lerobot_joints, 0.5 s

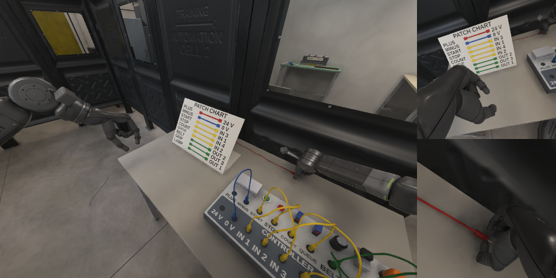R joints 79 57 -99 80 46 -61 87, 562 -456 806, 0 0 -100, 70 -71 0, 12, tips 17 28 107, 18 66 107, 6 44 74, -10 40 66, -22 39 60. L joints 85 66 -58 103 106 -76 13, 452 249 1103, -18 -29 -94, -85 52 0, 13, tips 16 -27 124, 15 -66 125, 6 -43 74, -9 -40 66, -21 -39 60. Torso joints 283. Base. Head 0 34. Camera 105 0 1387, 80 0 -61, 0 -100 0
{"right_j1.pos": 79.4, "right_j2.pos": 57.1, "right_j3.pos": -99.3, "right_j4.pos": 79.7, "right_j5.pos": 46.2, "right_j6.pos": -60.9, "right_j7.pos": 87.2, "right_grip.pos": 13, "right_thumb_x.pos": 17.3, "right_thumb_y.pos": 27.7, "right_thumb_z.pos": 106.5, "right_index_x.pos": 17.5, "right_index_y.pos": 66.2, "right_index_z.pos": 107.5, "right_middle_x.pos": 6.3, "right_middle_y.pos": 43.6, "right_middle_z.pos": 74.0, "right_ring_x.pos": -9.7, "right_ring_y.pos": 40.3, "right_ring_z.pos": 66.1, "right_little_x.pos": -21.7, "right_little_y.pos": 39.0, "right_little_z.pos": 60.0, "left_j1.pos": 85.1, "left_j2.pos": 66.5, "left_j3.pos": -58.0, "left_j4.pos": 102.6, "left_j5.pos": 106.0, "left_j6.pos": -75.8, "left_j7.pos": 12.7, "left_grip.pos": 13, "left_thumb_x.pos": 15.5, "left_thumb_y.pos": -27.3, "left_thumb_z.pos": 124.3, "left_index_x.pos": 15.4, "left_index_y.pos": -66.4, "left_index_z.pos": 125.2, "left_middle_x.pos": 6.4, "left_middle_y.pos": -43.4, "left_middle_z.pos": 74.2, "left_ring_x.pos": -9.5, "left_ring_y.pos": -40.3, "left_ring_z.pos": 65.9, "left_little_x.pos": -21.4, "left_little_y.pos": -39.4, "left_little_z.pos": 59.5, "t1.pos": 282.9, "forward.pos": 0.0, "left.pos": 0.0, "turn_left.pos": 0.0, "pan.pos": -0.1, "tilt.pos": 34.5}

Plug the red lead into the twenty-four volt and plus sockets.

{"right_j1.pos": 78.6, "right_j2.pos": 56.8, "right_j3.pos": -99.4, "right_j4.pos": 79.2, "right_j5.pos": 45.6, "right_j6.pos": -60.1, "right_j7.pos": 87.8, "right_grip.pos": 13, "right_thumb_x.pos": 17.3, "right_thumb_y.pos": 27.6, "right_thumb_z.pos": 106.5, "right_index_x.pos": 17.5, "right_index_y.pos": 66.1, "right_index_z.pos": 107.4, "right_middle_x.pos": 6.3, "right_middle_y.pos": 43.7, "right_middle_z.pos": 73.9, "right_ring_x.pos": -9.8, "right_ring_y.pos": 40.3, "right_ring_z.pos": 65.8, "right_little_x.pos": -21.5, "right_little_y.pos": 39.0, "right_little_z.pos": 60.0, "left_j1.pos": 85.1, "left_j2.pos": 66.5, "left_j3.pos": -58.0, "left_j4.pos": 102.6, "left_j5.pos": 106.0, "left_j6.pos": -75.8, "left_j7.pos": 12.7, "left_grip.pos": 13, "left_thumb_x.pos": 15.5, "left_thumb_y.pos": -27.4, "left_thumb_z.pos": 124.3, "left_index_x.pos": 15.3, "left_index_y.pos": -66.1, "left_index_z.pos": 125.1, "left_middle_x.pos": 6.3, "left_middle_y.pos": -43.4, "left_middle_z.pos": 74.7, "left_ring_x.pos": -9.6, "left_ring_y.pos": -40.0, "left_ring_z.pos": 65.4, "left_little_x.pos": -20.9, "left_little_y.pos": -38.6, "left_little_z.pos": 58.9, "t1.pos": 282.9, "forward.pos": 0.0, "left.pos": 0.2, "turn_left.pos": 0.0, "pan.pos": -0.2, "tilt.pos": 34.5}
